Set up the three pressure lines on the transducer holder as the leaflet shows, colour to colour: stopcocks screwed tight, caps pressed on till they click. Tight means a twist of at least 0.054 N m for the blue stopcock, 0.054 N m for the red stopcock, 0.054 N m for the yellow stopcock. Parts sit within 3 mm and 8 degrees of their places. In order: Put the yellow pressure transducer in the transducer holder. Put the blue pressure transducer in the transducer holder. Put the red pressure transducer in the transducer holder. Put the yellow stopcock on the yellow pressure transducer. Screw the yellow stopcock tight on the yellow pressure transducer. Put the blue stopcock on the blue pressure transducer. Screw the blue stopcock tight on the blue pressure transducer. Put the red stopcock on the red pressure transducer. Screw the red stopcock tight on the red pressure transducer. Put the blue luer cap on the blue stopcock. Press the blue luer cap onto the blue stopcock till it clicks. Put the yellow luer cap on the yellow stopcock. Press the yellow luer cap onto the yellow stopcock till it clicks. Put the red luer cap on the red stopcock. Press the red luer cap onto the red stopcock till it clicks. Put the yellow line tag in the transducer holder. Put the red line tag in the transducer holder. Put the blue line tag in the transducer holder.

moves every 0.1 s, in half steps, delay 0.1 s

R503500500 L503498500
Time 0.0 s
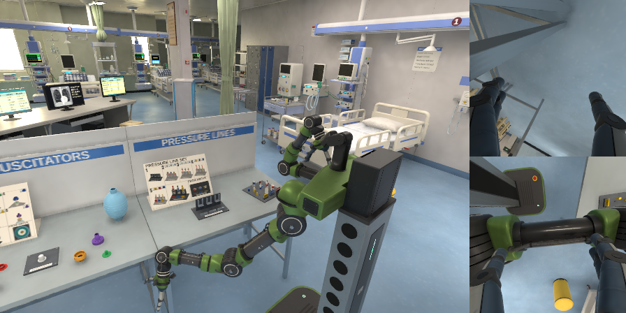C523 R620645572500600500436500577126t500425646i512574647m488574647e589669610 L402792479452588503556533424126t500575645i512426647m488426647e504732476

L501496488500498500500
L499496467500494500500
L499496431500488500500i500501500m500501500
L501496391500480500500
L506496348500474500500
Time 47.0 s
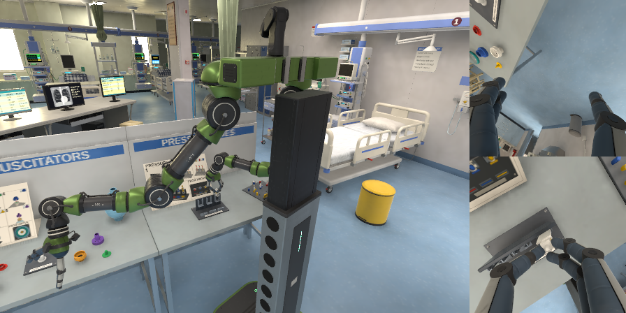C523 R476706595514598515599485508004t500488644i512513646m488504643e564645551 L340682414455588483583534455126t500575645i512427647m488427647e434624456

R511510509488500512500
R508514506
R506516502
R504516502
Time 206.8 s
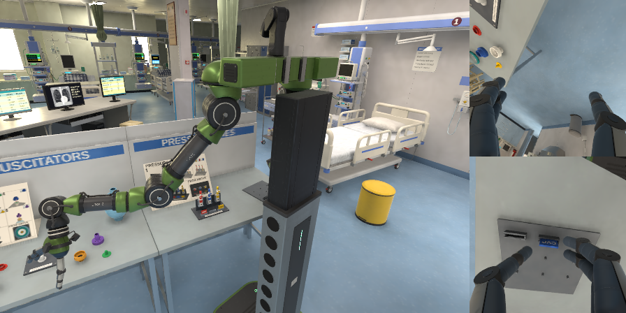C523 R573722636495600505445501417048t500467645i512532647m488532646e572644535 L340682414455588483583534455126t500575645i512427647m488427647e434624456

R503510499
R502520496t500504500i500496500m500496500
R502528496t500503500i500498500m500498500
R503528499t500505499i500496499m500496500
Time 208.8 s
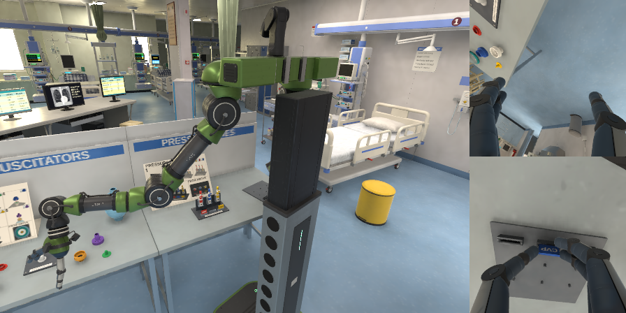C523 R573728635496600505445502417027t500477645i512518646m488525647e572644537 L340682414455588483583534455126t500575645i512427647m488427647e434624456

R501468498
R487444490
R466430479499502502500
R430426461
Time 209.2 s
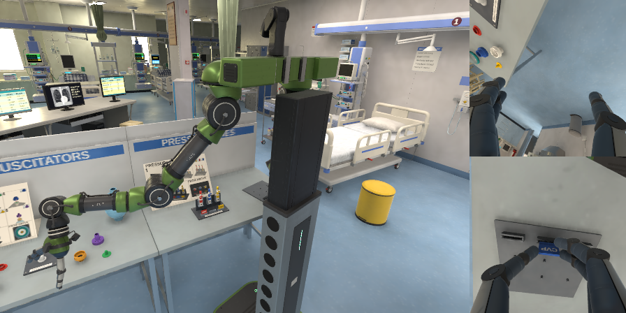C523 R572723635496600505444502417027t500477645i512518646m488525647e572644535 L340682414455588483583534455126t500575645i512427647m488427647e434624456

R400432444499504502500
R374444429500506500500
R362456422500508500500
R354468418500510500500
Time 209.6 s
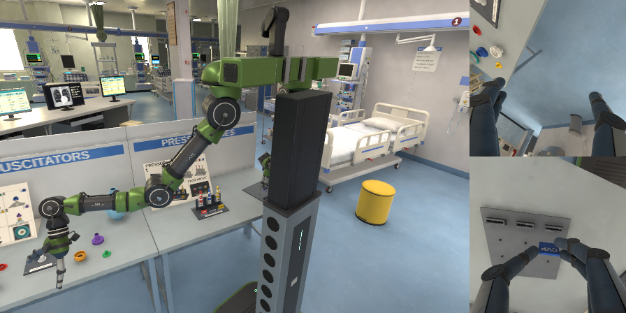C523 R556712627496600506443502418027t500477645i512518646m488525647e577643529 L340682414455588483583534455126t500575645i512427647m488427647e434624456

R351478415499512502500
R350486414499512502500
R350492414497512501500
R349496416497512501500
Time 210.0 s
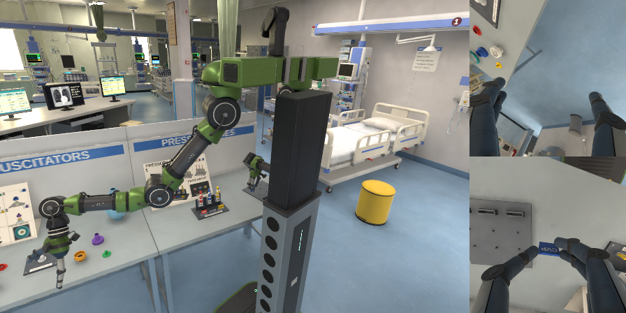C523 R534709614497600507438503422027t500477645i512518646m488525647e584643533 L340682414455588483583534455126t500575645i512427647m488427647e434624456

R346498417497512503500
R344502416497514503500t500505499i500499500m500492498
R344506416497512501500
R348512413497512501500
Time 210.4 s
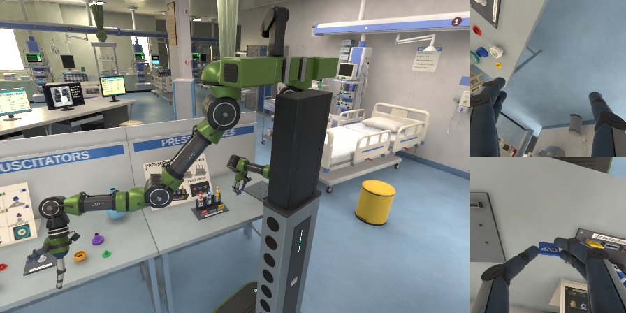C523 R510709601497600506433502426026t500478645i512518646m488525647e578645544 L340682414455588483583534455126t500575645i512427647m488427647e434624456

R350520412497510501500
R356528415499510502500t500503499i500501500m500493498
R362538420m500494498
R384548431499506502500t500503500
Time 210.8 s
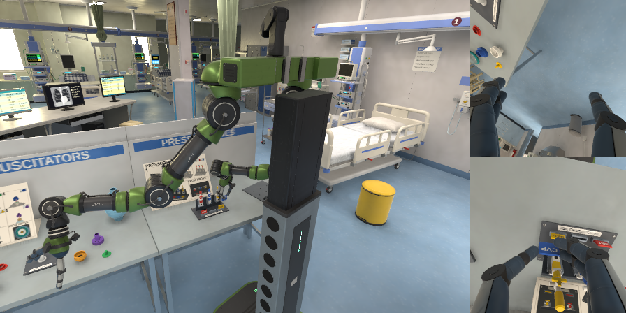C523 R487712589497600507429503430027t500477645i512518645m488525647e562644551 L340682414455588483583534455126t500575645i512427647m488427647e434624456

R411556445m500493498
R445554466t500505499i500499500m500492498
R471544481
R490530493m500494499
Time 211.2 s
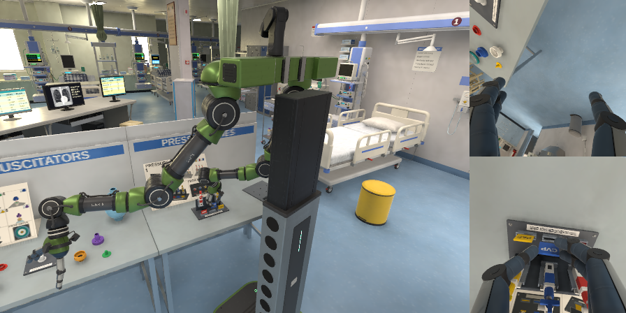C523 R473720580497600507427502431027t500477645i512518646m488525646e546641552 L340683414455588483583534455126t500575645i512427647m488427647e434624456

Rt500504499i500501500
Rt500503499
Rt500502500m500494499
Rm500495499
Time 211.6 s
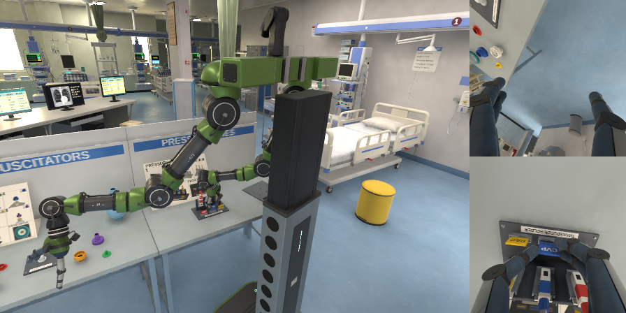C523 R472723580497600506427502431027t500477645i512518646m488525647e543640552 L340682414455588483583534455126t500575645i512427647m488427647e434624456

Rm500494499
R502500501i500501500m500495499
hold
Rm500496499
Rt500502499i500501500
hold
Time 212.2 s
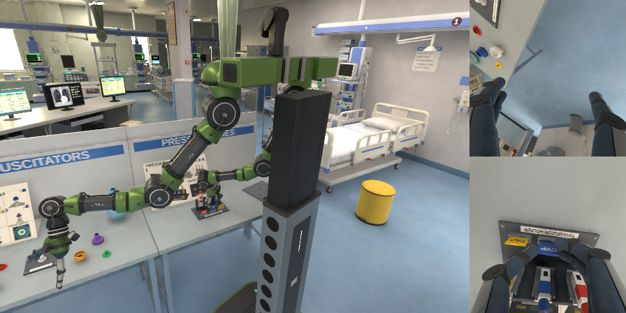C523 R472723580496600506427502431028t500476646i512519646m488525647e543640552 L340682414455588483583534455126t500575645i512427647m488427647e434624456

R503500499500498500500
R502504501502496501500t500504499i500499500m500495499
R502506501t500506499i500498500m500493499
R502510501t500507498m500493498
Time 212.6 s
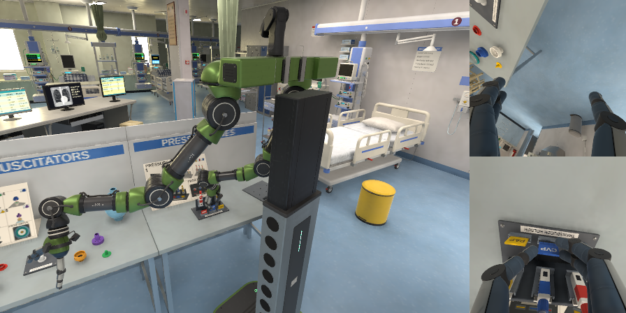C523 R472724580496600506428502430028t500476645i512520646m488525647e543640552 L340682414455588483583534455126t500575645i512427647m488427647e434624456

R503512499t500506499i500498500
R503514499t500504499i500499500m500494498
R503516499t500502499i500501500
R502514501t500501500i500502501m500495499
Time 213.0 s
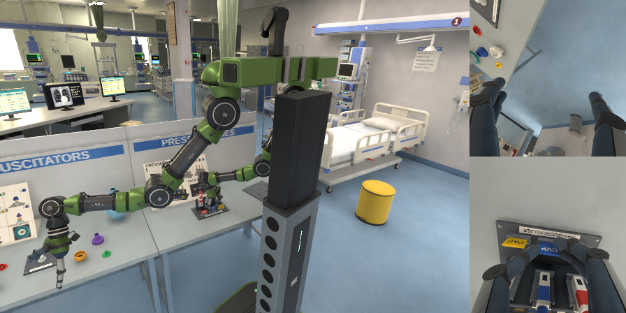C523 R472726580496600507429502430026t500478645i512518646m488525647e542640552 L340682414455588483583534455126t500575645i512427647m488427647e434624456

R502510501t500501500i500503501m500496499
Rt500502500i500501500m500495499
Rt500503499
hold
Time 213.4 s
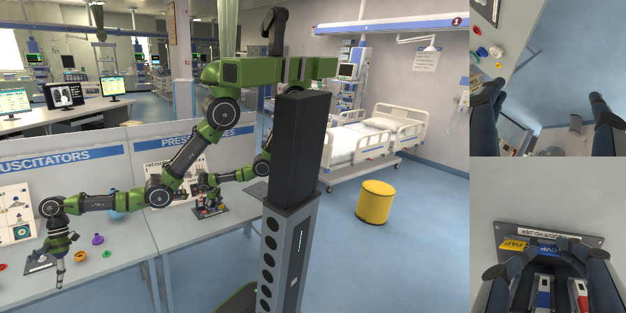C523 R472727580496600507429502430028t500476646i512520646m488525647e541640552 L340682414455588483583534455126t500575645i512427647m488427647e434624456

Rm500496499
Rm500495499
hold
Rt500501500m500498500
Rt500499500i500501500m500501500
Rt500498500i500502500m500502500
Rt500497500i500504500m500503500
Ri500503500
Rt500498500i500504500m500501500
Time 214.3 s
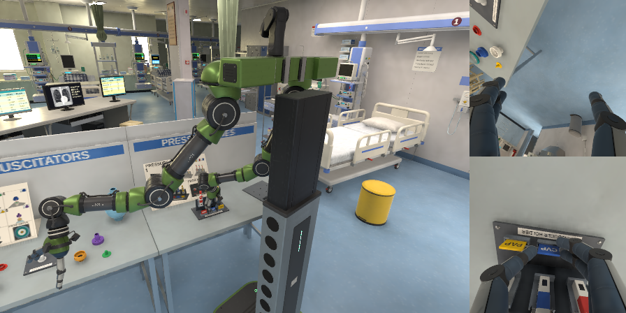C523 R472728580496600507429502430033t500474646i512522646m488527647e541640552 L340682414455588483583534455126t500575645i512427647m488427647e434624456

Rm500499500
hold
Ri500502501
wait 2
R503482499
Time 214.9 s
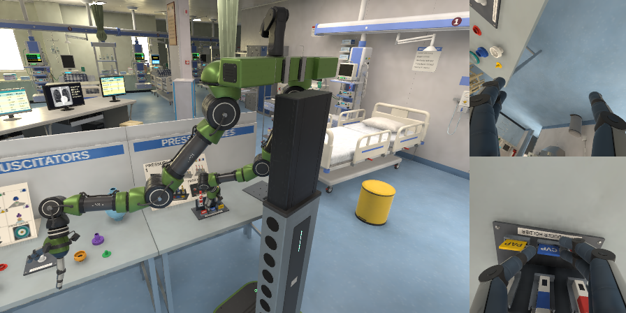C523 R472728580496600507429502430036t500473646i512526647m488527647e541640552 L340682414455588483583534455126t500575645i512427647m488427647e434624456

R505464498t500496500i500504500m500504500
R517434486t500490500i500509500m500509500
R530410471t500497500i500503500m500503500
R542404457t500491500i500509500m500509500
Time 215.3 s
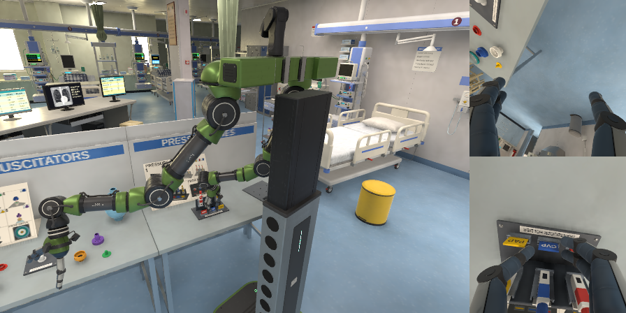C523 R472723580496600507429502430044t500469646i512530647m488530647e544641552 L340682414455588483583534455126t500575645i512427647m488427647e434624456

R551414448t500497500i500504500m500504500
R548438453t500489500i500512500m500511500
R539460464t500483500i500517500m500517500
R524478480t500476500i500524500m500524500
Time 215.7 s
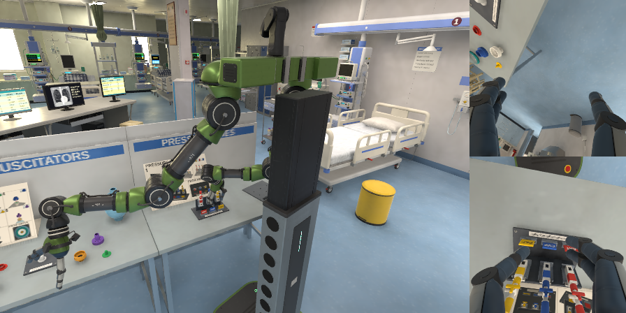C523 R479710573496600507429502430059t500461646i512537647m488538647e554643549 L340682414455588483583534455126t500575645i512427647m488427647e434624456

R514490488t500480499i500520499m500520499
Ri500512499m500512499
R505498498
Rt500499500
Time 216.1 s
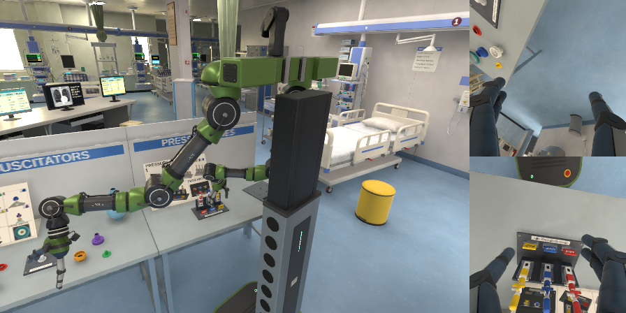C523 R481708570496600507429502430107t500437645i512561647m488561647e557644549 L340682414455588483583534455126t500575645i512427647m488427647e434624456

hold
hold
hold
hold
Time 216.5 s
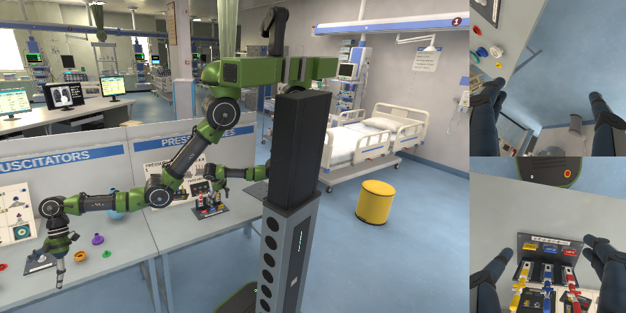C523 R482707570496600507429502430109t500436645i512563647m488563647e557644549 L340682414455588483583534455126t500575645i512427647m488427647e434624456

hold
hold
hold
hold
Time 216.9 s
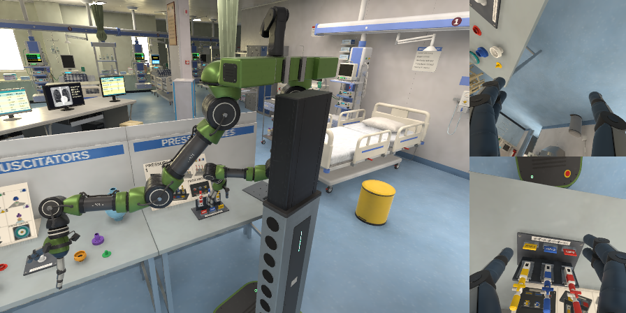C523 R482708570496600507429502430109t500436645i512563647m488563647e557644549 L340682414455588483583534455126t500575645i512427647m488427647e434624456

done
